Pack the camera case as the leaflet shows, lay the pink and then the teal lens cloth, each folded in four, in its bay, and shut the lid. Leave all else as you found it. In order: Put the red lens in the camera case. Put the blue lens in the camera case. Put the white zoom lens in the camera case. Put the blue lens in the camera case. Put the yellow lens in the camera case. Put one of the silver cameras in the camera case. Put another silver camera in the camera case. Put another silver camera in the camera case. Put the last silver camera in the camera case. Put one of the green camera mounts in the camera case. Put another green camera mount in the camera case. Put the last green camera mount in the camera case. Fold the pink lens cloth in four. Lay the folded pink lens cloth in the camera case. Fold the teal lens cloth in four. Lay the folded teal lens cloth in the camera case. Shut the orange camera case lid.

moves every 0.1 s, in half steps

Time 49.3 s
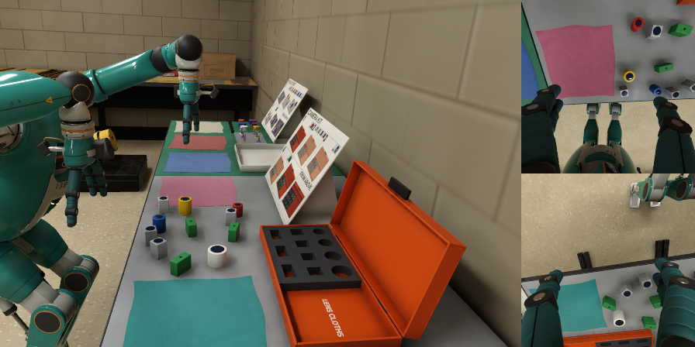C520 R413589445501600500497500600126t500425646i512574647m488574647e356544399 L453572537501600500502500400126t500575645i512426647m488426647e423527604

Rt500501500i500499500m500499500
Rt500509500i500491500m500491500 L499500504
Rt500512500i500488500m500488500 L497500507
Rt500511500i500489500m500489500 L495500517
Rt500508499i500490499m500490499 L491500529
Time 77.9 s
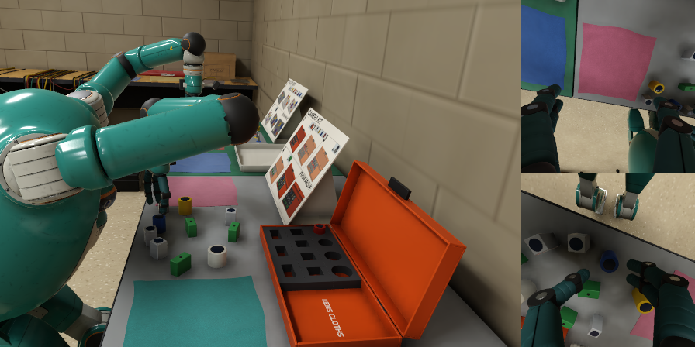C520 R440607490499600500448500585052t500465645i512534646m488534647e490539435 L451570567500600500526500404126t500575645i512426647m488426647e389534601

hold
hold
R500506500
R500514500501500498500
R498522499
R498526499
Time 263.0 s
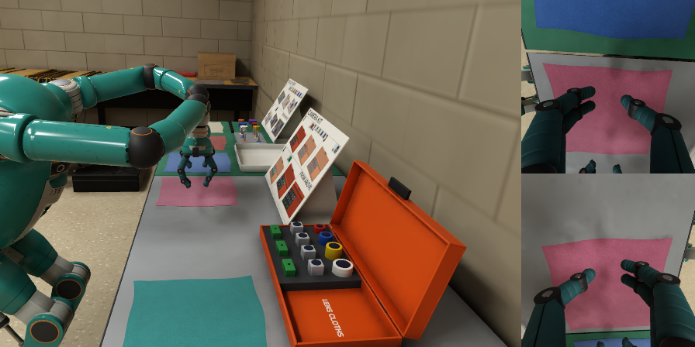C520 R458611541500600500401500487036t500473646i512526647m488526647e437565471 L452611585500600500599500513036t500527646i512474647m488474647e401546639

hold
hold
hold
R500504500 L500504500
R500510500 L500508500
R502516501 L500516500
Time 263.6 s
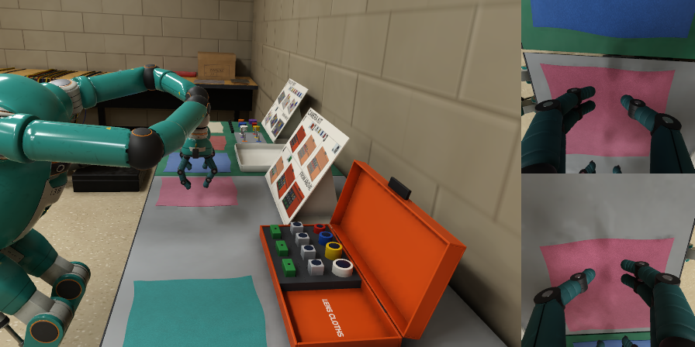C520 R458613541500600500401500487036t500473646i512526647m488526647e437566471 L452613585500600500599500513036t500527646i512474647m488474647e402547639

R503522499 L500522500498500499500
R503524499 L502524501
R502524501 L502524501
R502524501500498500500 L502524501
R500522500 L500522500
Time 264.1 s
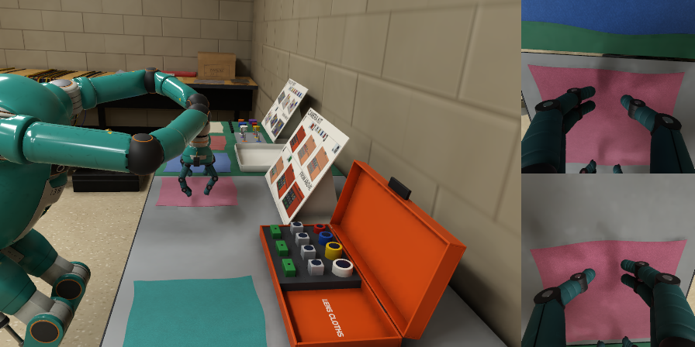C520 R459618541500600500401500487036t500473646i512526647m488526647e437570471 L452618585500600499599500513036t500527646i512474647m488474647e402550639

R500516500 L500518500
R502512501 L500512500
hold
hold
hold
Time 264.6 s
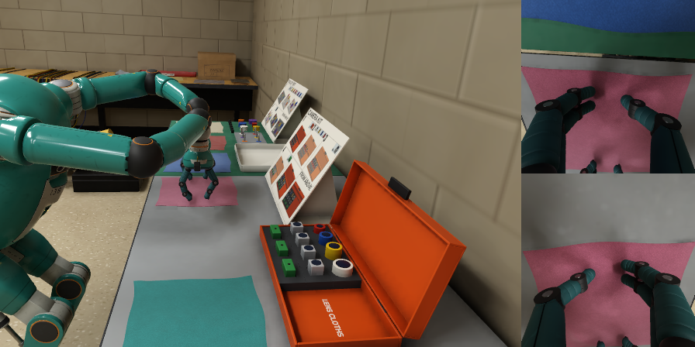C520 R459622541500600500401500487036t500473646i512526647m488526647e436571471 L452622585500600499599500513036t500527646i512474647m488474647e402551639

R498500499 L500502500
R500504500 L500504500
R500506500 L500506500
R500508500 L500506500
R500508500 L500506500
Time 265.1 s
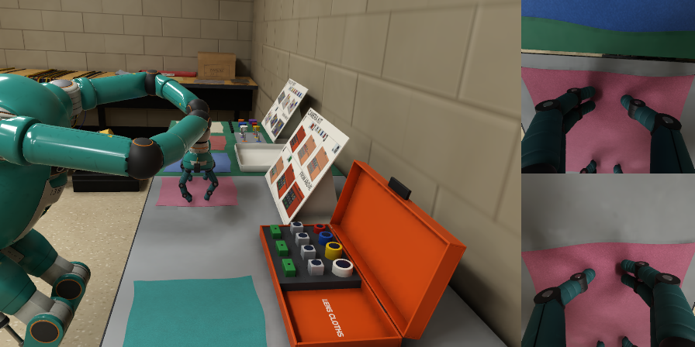C520 R459623541500600500401500487036t500473646i512526647m488526647e436572470 L452623585500600499599500513036t500527646i512474647m488474647e402552639

R500506500 L500506500
R500506500 L500508500
R500508500 L500508500
L500508500
Lt500501500
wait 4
Rt500505500i500495500m500495500 Lt500495500i500505500m500505500
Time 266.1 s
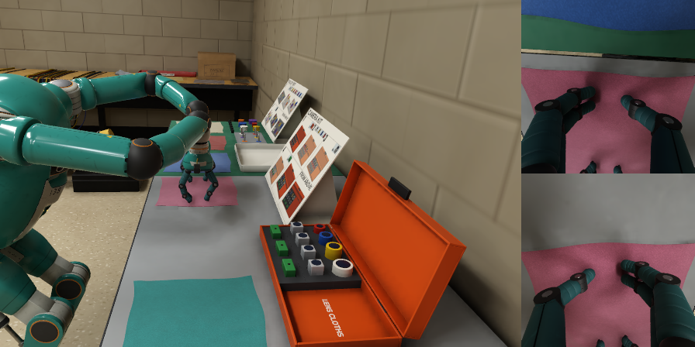C520 R459623541500600500401500487036t500473645i512526647m488526647e436572470 L452624585501600499599500513036t500527646i512474646m488474646e403552639

hold
R500506500i500495500m500495500 L500506500t500495500
R500506500500500500500t500505500i500495500m500495500 Lt500495500i500504500m500505500
Ri500495500m500495500 Lt500495500i500504500m500505500
Rt500504500i500495500m500495500 Lt500495500i500504500
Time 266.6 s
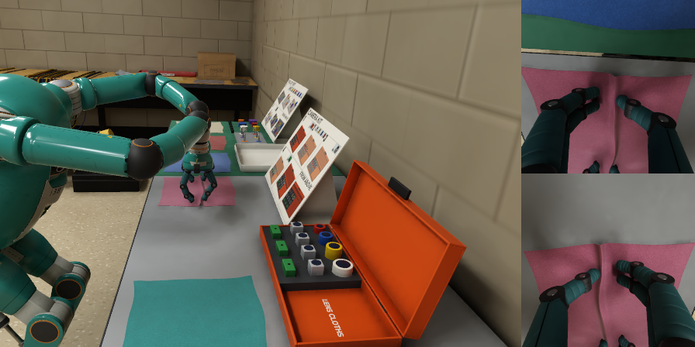C520 R459623541500600500401500486021t500480645i512518646m488519646e436572470 L452624585501600499599499513021t500519645i512481646m488481646e403552639

R500508500t500504500i500495500m500495500 Lt500495500i500504500m500505500
Rt500504500i500495500m500495500 L499508502t500496500i500504500m500504500
Rt500504500i500495500m500496500 Lt500496500i500504500m500504500
Rt500504500i500496500m500496500 Lt500496500m500504500
Rt500504500i500496500m500496500 L499506502t500496501i500503501m500504501
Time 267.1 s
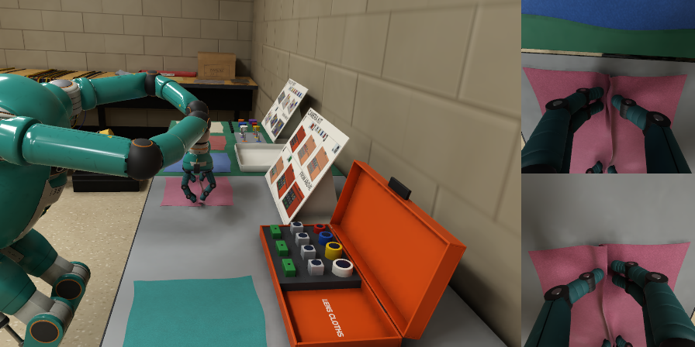C520 R459624541500600500401500486009t500486645i512512646m488512646e436572470 L452624585501600499599499513009t500513645i512486646m488487646e403552639

Ri500496500m500496500 Lt500496501i500503501m500504501
Rt500503501i500496501m500496501 Lt500496500i500504500m500504500
Rt500503501i500496501m500496501 Lt500495500i500505500m500505500
Rt500504500i500496500m500496500 Lt500495500i500505500m500505500
Rt500505500i500495500m500495500 Lm500505500
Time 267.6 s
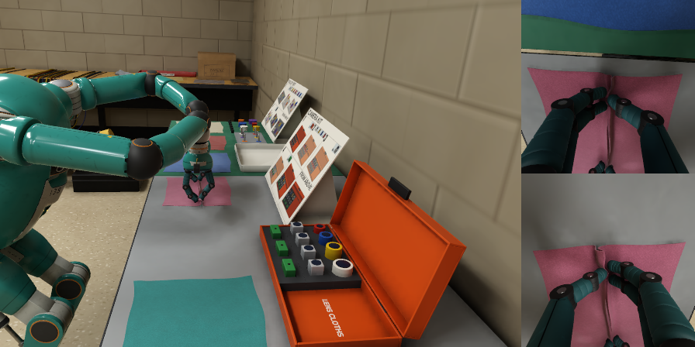C520 R459623542500600500401500486000t500490645i512506647m488507647e436572470 L452624585501600499599499513000t500508646i512490647m488492647e403552639

R501508498t500505500i500494500m500494500 Lt500501500i500505500m500506500
Rt500499500 Li500506500m500507500
R501508498t500502499i500497499m500498499 Lt500500499i500506499m500507499
Rt500511495i500492496m500492496 Li500506499m500502499
R503508499t500519491i500487493m500487493 Lt500494498i500504498m500505498
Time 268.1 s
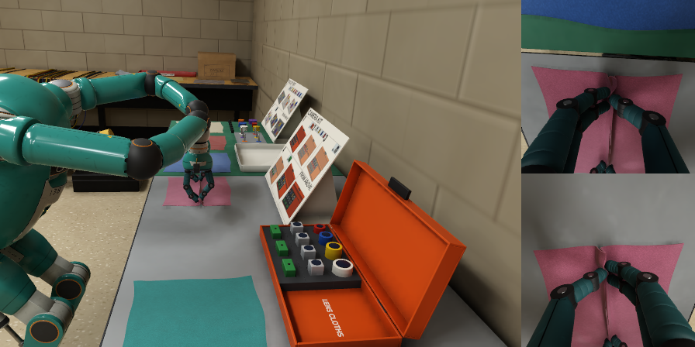C520 R459623541500600500401500486000t500490646i512504647m488505647e436572470 L452624585500600499599500513000t500510646i512495647m488496648e403552639

Rt500524488i500482491m500482491 L501506503t500487494i500509496m500511495
Rt500523488i500483491 Lt500479489i500515492m500517491
Lt500478488i500517491m500518490
L501506503i500516492
L501508503
Lm500517491
R501508498
hold
L499506502
hold
L501508503
hold
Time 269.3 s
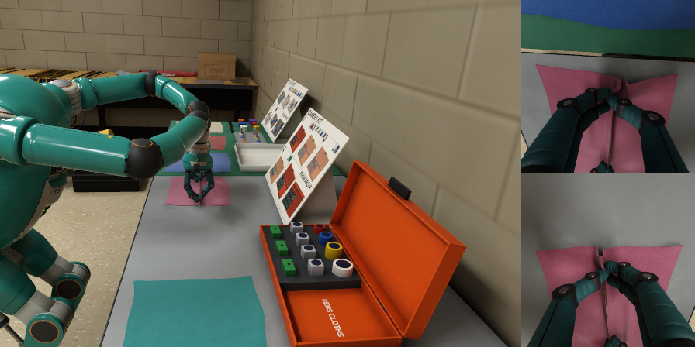C520 R459623542500600501401500486000t500492645i512503647m488504647e436572470 L452624585501600499599500513000t500508645i512496646m488497647e403552639

hold
hold
hold
L499506502
hold
hold
L501508503
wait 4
R501506498 L499504502
R501504498 L501502503
R503496499 L503496503
R503490499 L504488501
R502486501 L504484501
